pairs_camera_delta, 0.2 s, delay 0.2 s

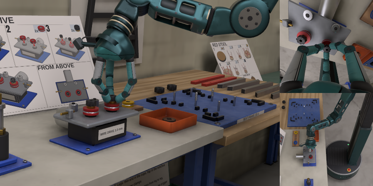R -67 7 1124, -5 98 21, 72 -11 69, 16, tips 0 -15 151, 16 9 151, -14 8 151. Camera 356, 6 -98 -21

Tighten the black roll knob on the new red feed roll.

position x=+0 y=-1 z=+1 rotation rx=-1.6 ry=+32.4 rz=+7.6 grip=-13 thumb thumb_x=+0 thumb_y=-1 thumb_z=+0 index index_x=+1 index_y=+0 index_z=+0 middle middle_x=-1 middle_y=+0 middle_z=+0
